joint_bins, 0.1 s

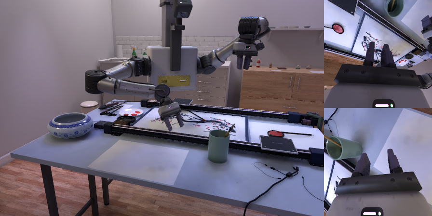R joints 86 41 -99 120 43 -63 89, 533 -104 930, 60 25 -76, 13 -97 -22, 46. L joints 135 33 -122 89 129 -87 35, 531 203 1194, -2 -4 -100, -16 -99 4, 20. Torso joints 281. Base. Camera 1481 -357 1333, -93 19 -31, 20 98 0

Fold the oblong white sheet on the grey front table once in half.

128 141 126 129 134 138 122 124 123 123 129 131 127 135 131 0 128 128 128 128
